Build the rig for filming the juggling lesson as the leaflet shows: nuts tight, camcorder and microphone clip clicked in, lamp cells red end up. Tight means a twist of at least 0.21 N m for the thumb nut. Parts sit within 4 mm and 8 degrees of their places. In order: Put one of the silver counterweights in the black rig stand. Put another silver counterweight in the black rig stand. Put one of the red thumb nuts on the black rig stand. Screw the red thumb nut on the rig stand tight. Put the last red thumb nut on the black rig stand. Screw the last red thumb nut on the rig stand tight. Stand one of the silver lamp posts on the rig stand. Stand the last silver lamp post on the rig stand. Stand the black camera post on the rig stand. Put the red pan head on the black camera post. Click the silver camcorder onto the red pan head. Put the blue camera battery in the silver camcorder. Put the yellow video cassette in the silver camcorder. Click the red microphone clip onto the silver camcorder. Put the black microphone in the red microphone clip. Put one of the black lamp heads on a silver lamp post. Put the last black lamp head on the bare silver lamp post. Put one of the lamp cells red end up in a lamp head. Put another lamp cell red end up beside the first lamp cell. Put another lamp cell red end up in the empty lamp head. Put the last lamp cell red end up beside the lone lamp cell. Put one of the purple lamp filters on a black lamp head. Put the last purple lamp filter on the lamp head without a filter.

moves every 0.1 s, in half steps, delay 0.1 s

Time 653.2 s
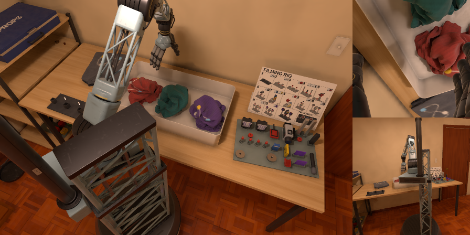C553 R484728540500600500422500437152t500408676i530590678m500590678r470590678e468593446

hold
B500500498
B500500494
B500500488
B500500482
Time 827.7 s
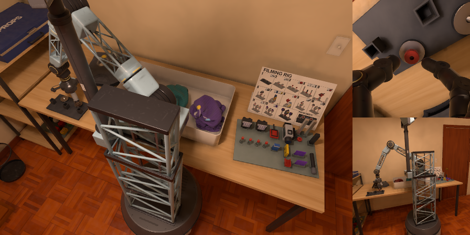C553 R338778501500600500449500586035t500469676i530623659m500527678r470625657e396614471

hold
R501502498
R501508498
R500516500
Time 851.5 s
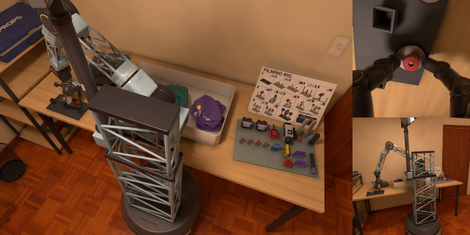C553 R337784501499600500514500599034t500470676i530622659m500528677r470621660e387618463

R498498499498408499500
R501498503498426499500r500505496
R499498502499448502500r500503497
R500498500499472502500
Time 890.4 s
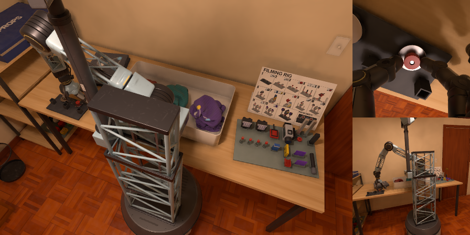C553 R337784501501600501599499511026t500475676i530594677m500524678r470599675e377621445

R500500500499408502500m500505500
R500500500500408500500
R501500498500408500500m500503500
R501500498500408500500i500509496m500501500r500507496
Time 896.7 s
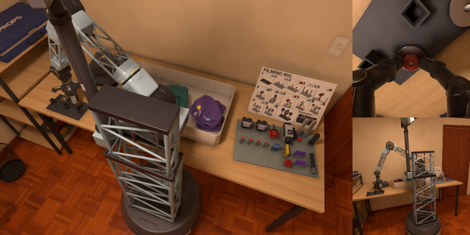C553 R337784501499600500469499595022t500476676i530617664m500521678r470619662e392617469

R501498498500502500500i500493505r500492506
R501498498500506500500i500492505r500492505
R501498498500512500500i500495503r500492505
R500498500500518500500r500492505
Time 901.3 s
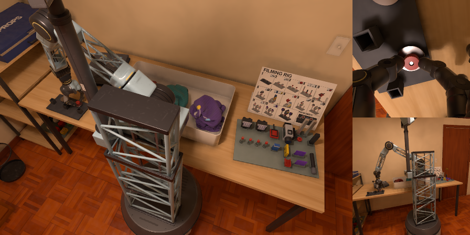C553 R337784501500600502570499572021t500477675i530595676m500521678r470595677e382618454

R500500500500514500500
R503500499500514500500
R503500499500514500500
hold
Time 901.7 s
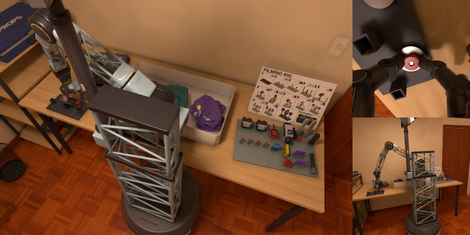C553 R337784501500600502576499566021t500477675i530595676m500521678r470595677e382619453

R501500498500508500500
hold
R501500498500506500500
R501498498497506501500
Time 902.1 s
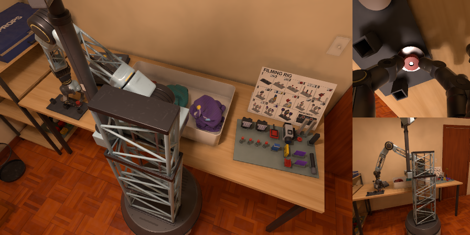C553 R337784501500600502578499563021t500477675i530595676m500521678r470595677e381619452

R504498497497508501500
R504500497500510500500
R502500496500512500500
R502500496500512500500
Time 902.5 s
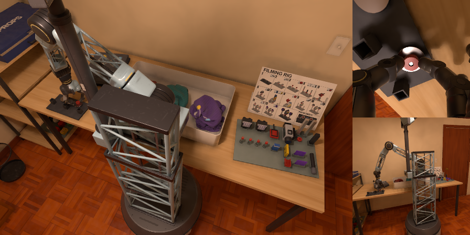C553 R337784502500600502581499558021t500477675i530595676m500521678r470595677e381619452

R502500496500514500500
R503502495500514500500
R503502495498514499500
R502502496498514499500
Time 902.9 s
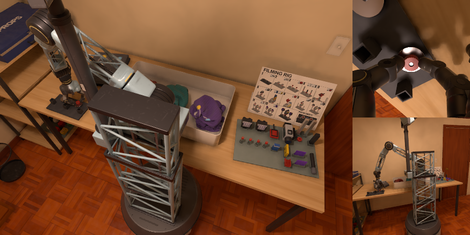C553 R337784502499600502586500551021t500477675i530595676m500521678r470595677e380619451

R502502496500514500500
R501500498500512500500
R501500498500512500500
R501500498500514500500
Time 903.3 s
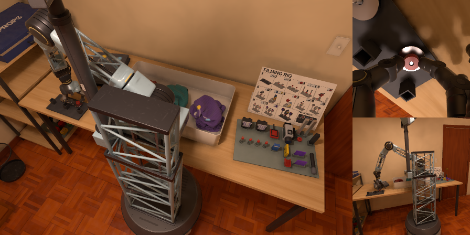C553 R337784501500600501590500543020t500477675i530595676m500521678r470595677e380620450

R501500498500514500500
R501500498500514500500
R500500500500512500500
R501500498500512500500
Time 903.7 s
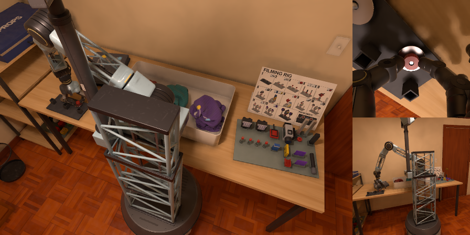C553 R337784501500600502594499535021t500477675i530595676m500521678r470595677e379620449

R501500498500514500500
R500500500500514500500
R500500500500514500500
R500500500500512500500
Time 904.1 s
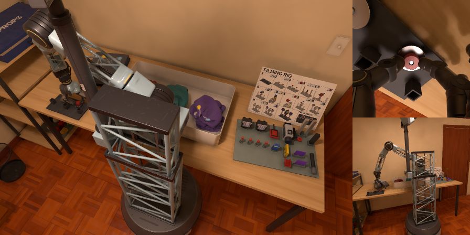C553 R337784501500600502596499528021t500477675i530595676m500521678r470595677e378620447

R500500500500508500500
R500500500500506500500
R500500500500506500500
R500500500500500500500
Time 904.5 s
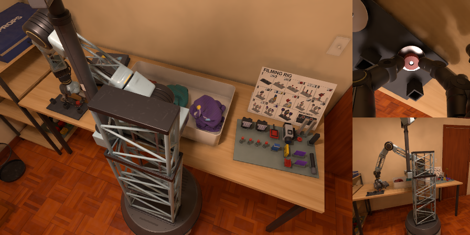C553 R337784501500600502597499523021t500477675i530595676m500521678r470595677e378620447

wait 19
Rt500516495m500472488
Rt500507498m500488496
Rt500499500m500500501
Rm500501500
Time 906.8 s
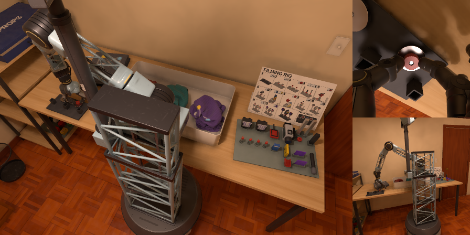C553 R337784501500600502597499524021t500477675i530595676m500521678r470595677e378620447

hold
R500500500500500500500t500499499m500500499
Rt500498499m500501499
Rt500493500i500507497m500506499r500507497
Rt500493501i500518490m500507500r500517491
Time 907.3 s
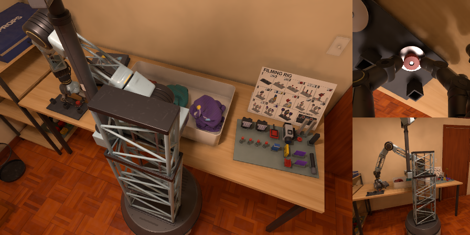C553 R337784501500600502597499524027t500474675i530595676m500525678r470595676e378620447

Rt500495501i500520489m500505500r500517490
Rt500498501i500517488m500501500r500513491
R503494499i500512490r500510492
R503490499i500505496r500511491
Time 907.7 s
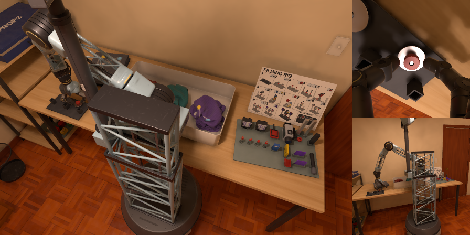C553 R337784501500600502597499524038t500468676i530616664m500530678r470614666e378620447

R502480501i500504496r500509493
R502472501i500505496r500506495
R502464501i500506495
R501460498
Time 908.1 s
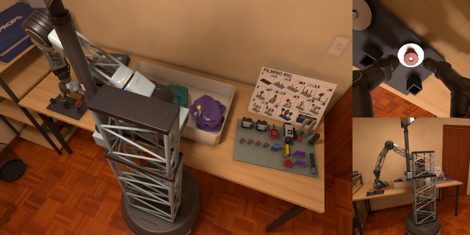C553 R337779501500600502597499524038t500468676i530621660m500530678r470624658e379618446

R501460498r500503497
R501466498
R500478500
hold
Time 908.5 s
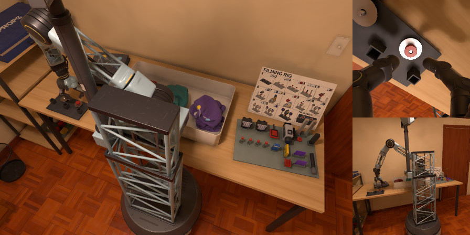C553 R337772501500600502597500524038t500468676i530624658m500530678r470622659e382613443

hold
hold
R503500499
Rt500499500i500499501m500506501r500501500
Ri500495504r500495504
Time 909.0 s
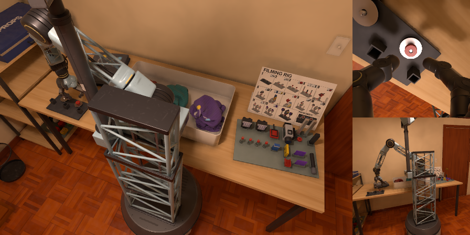C553 R338771501500600502597499524038t500468676i530624658m500530678r470622659e382612443

Ri500495504m500506501r500495504
Ri500495504m500506501r500495504
Ri500495504m500506501r500495504
Ri500495504m500506501r500495504
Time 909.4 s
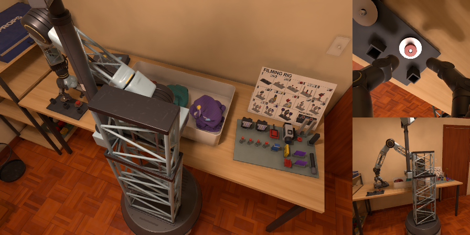C553 R338771501500600502597499524046t500468676i530618662m500537679r470618663e382612443

Ri500495504m500506501r500495504
Ri500495504m500506500r500495504
Ri500495504m500506500r500495504
Ri500495504m500506500r500495504
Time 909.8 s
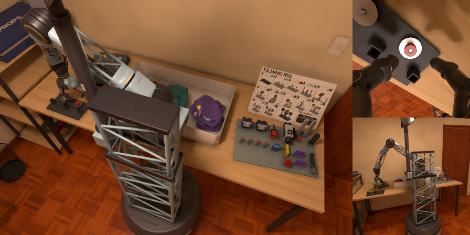C553 R338771501500600502597499524053t500468676i530613667m500544680r470612667e382612443

Ri500495504m500506500r500495504
Ri500495504m500506500r500495503
Ri500495503m500506500r500495503
Ri500494503m500506500r500494503
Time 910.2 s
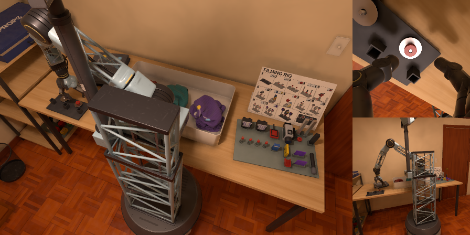C553 R338771501500600502597499524060t500468676i530606672m500551680r470605672e382612443

Ri500495503m500506500r500494503
Ri500495503m500506500r500494503
Ri500494503m500506500r500494503
Rm500506499r500494503
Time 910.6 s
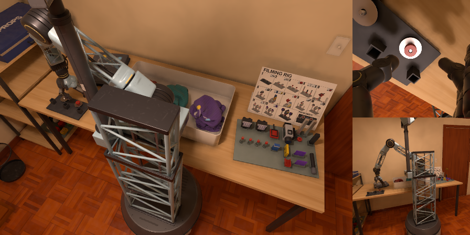C553 R338771501500600502597499524067t500468676i530597677m500558680r470598676e382612443

R500494500i500494503m500506499r500494503
R500480500i500494503r500494503
R503462499i500494503r500494502
R507438499i500494502r500494502
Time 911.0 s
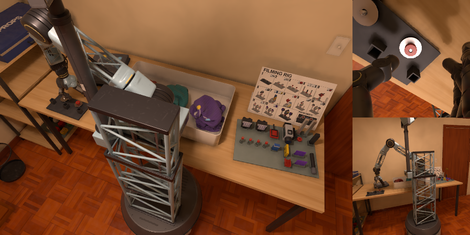C553 R338770501500600502597499524074t500468676i530589681m500565679r470591679e383611442

R514414502t500502499i500494502m500501500r500494502
R533392509500496500500t500502499i500494502r500494502
R561386520497492501500i500494502r500494502
R609400541495488502500t500502499i500494502r500494502
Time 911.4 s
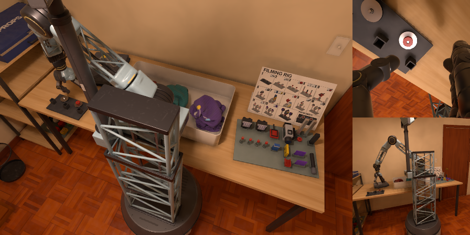C553 R341754502500600502597500525074t500469675i530576686m500566679r470583682e391601438

R647426555494484504500t500501499i500494502m500501500r500494502
R663458558494482504500i500494502r500494502
R662480555494484504500t500499500i500494501r500494502
R657492553494484504500t500499501i500494501r500494502
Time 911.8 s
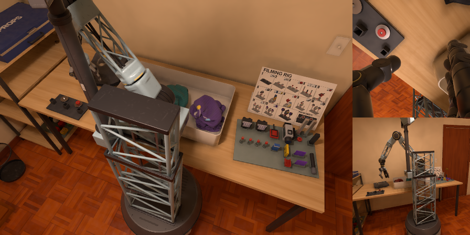C553 R367738511496600499594504535073t500471674i530568688m500567679r470576684e412585444

R655496547494484504500t500498501i500494501m500501500r500494501e569478542
R655496543495486502500i500494501r500494501
R653496538495486502500i500494501r500494501
R653496538495486502500t500499501i500494501r500494501
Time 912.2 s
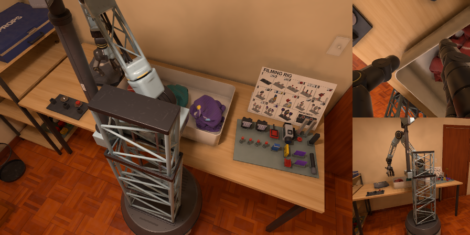C553 R399736520494600495589508545075t500469675i530554691m500567680r470569686e428580454

R656496535496486503500t500499501i500494501r500494501
R655498528496486503500i500494501r500494501e561494534
R654498525495486502500i500494500r500494501
R659498516495484502500i500494500r500494501
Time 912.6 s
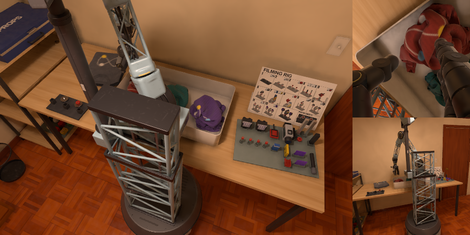C553 R431736527491599491584512554077t500467676i530546692m500567680r470562687e443577461

R666496506495484502500i500494500r500494501
R672496493496484505500i500494500r500494501
R672500487496484505500i500494500r500494500
R671502482495484502500i500494500r500494500e565504527
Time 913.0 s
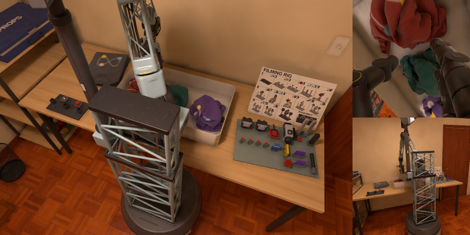C553 R464735528490599487576517562077t500467676i530539692m500567680r470555688e458576467

R671502471495484502500i500494500r500494500
R671500458495484502500i500494500r500494500
R674498441495482502500i500494500r500494500
R674496428494482504500i500494499r500494500e569504509
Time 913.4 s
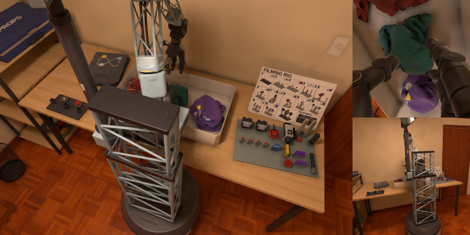C553 R499735522488598482568521570077t500467676i530532692m500567680r470547688e473577472

R672494418494480504500i500496500r500494500
R671498420494480504500i500497500r500494500
R672500423493482501500i500497500r500494500
R672500418493482501500i500502500r500494500
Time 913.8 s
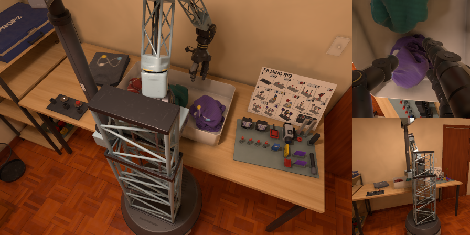C553 R535735506487597477557526578077t500467676i530527692m500567680r470540688e490578473

R672498414493482501500i500502500r500494499e583524513
R670500408494480504500r500494499
R667504407494480504500r500494499
R665506401494480504500i500499500r500494499e594538507
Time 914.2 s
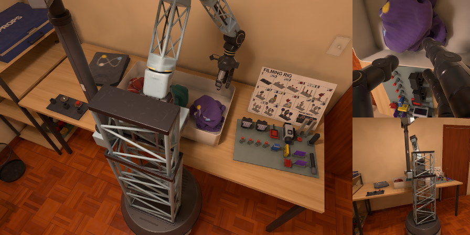C553 R570734488487595472546531583077t500467676i530527691m500567680r470533688e508583475

R664502392493480501500r500494499
R665500386493480501500r500494499
R666502380493480501500i500501500r500494499
R667506378495484502500r500494499
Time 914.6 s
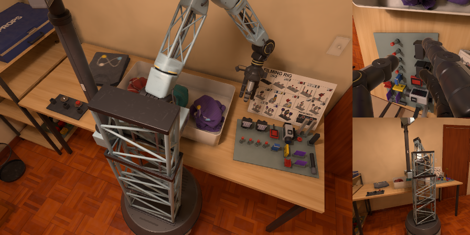C553 R603735466488593466533536587077t500467676i530527692m500567680r470526687e529591474

R665508382496488500500i500501500r500494499
R663508381498492499500i500499500r500494499e608562463
R657504376r500494498
R651502375i500499500r500494498
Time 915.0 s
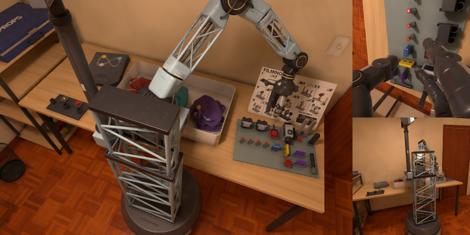C553 R636736441488592463524539589077t500467676i530527692m500567680r470519686e552602467

R641498381i500501500r500494498
R629508398r500494498
R611530416r500494498
R583556438i500499500r500494498
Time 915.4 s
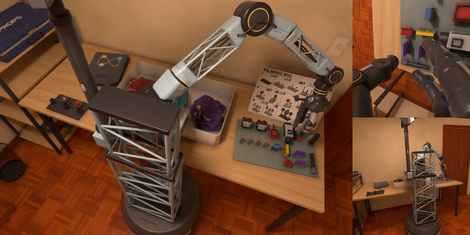C553 R665737416488592463524539589077t500467676i530527692m500567680r470512683e573616453

R552576461i500499500r500494498
R527582482r500494498
R511576496i500501500r500494498e522548510
R505560504r500494498
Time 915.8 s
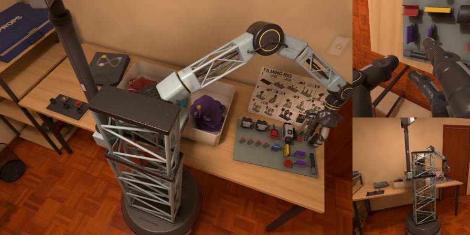C553 R677750405488592463524539589077t500467676i530527692m500567680r470505681e585631446

R500542504499498497500r500494498
R500522500i500499500r500494497
R500510500i500499500r500495497
Rr500496498
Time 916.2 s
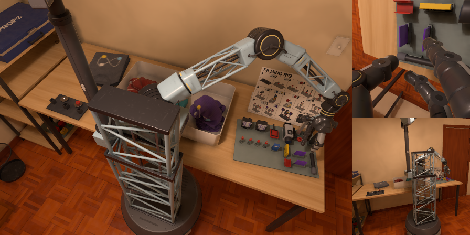C553 R678760405490592462523539589077t500467676i530528692m500567680r470498678e587636448

Ri500501500r500496498
Rr500497498
hold
Ri500499500r500499499
R497500501i500499500r500499499
Rr500499499
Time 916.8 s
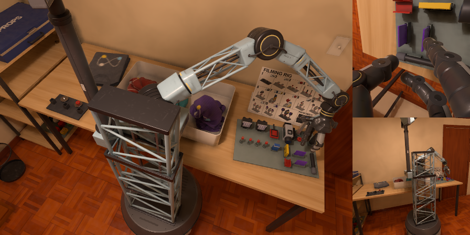C553 R678760405490592462523539589077t500467676i530528692m500567680r470492674e587636448

R499500502i500501500r500499499
Rr500499499
Rr500499499
Ri500499500r500499499
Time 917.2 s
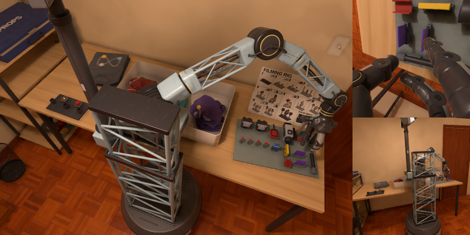C553 R678760405490592462523539589077t500467676i530528692m500567680r470491673e587636448

Ri500499500r500499499
Rr500499499
Ri500501500r500499499
Rr500499499
Rr500499499
Ri500499500r500499499
Ri500499500r500499499
Rr500499499
Ri500501500r500499499
Rr500499499
Rr500499499
Ri500499500r500499499
Ri500499500r500499499
Rr500499499
Ri500501500r500499499
Rr500499499
Rr500499499
Ri500499500r500499499
Ri500499500r500499499
Ri500496499m500505501r500497496
Ri500498500r500497496
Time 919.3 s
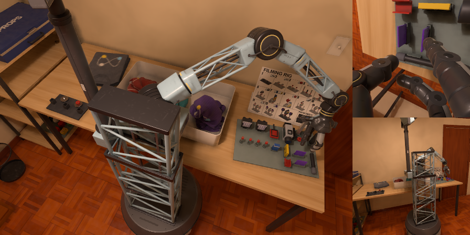C553 R678760405490592462523539589077t500467676i530528692m500567680r470486668e587636448

Ri500497499m500505501r500497495
Ri500496499m500506500r500497495
Ri500497499m500506500r500497495
Ri500494499m500507499r500498495
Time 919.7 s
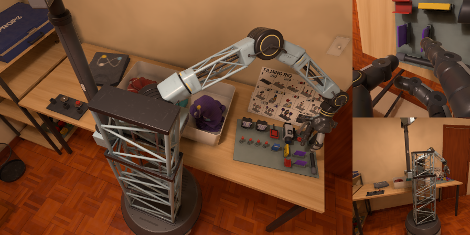C553 R678760405490592462523539589084t500467676i530523691m500575681r470482662e587636448

Ri500493498m500507499r500498495
Ri500508500m500506499r500505499
Ri500508500m500506499r500498495
Ri500502499m500506499r500496494
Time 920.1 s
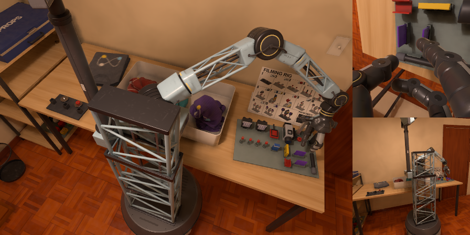C553 R678760405490592462523539589093t500467676i530518689m500583680r470480656e587636448

Ri500486497m500506499r500495493
Ri500484496m500503499r500497494
Ri500486496r500498494
Ri500492497r500498494
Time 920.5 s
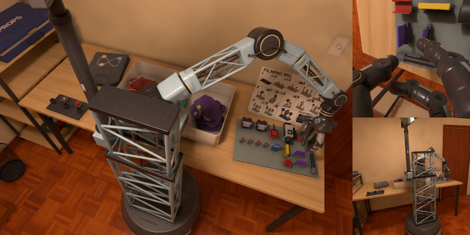C553 R678760405490592462523539589100t500467676i530513687m500590678r470476649e587636448

Ri500494497r500498494
Ri500495497r500499494
Ri500495497r500499495
Ri500495497r500499495
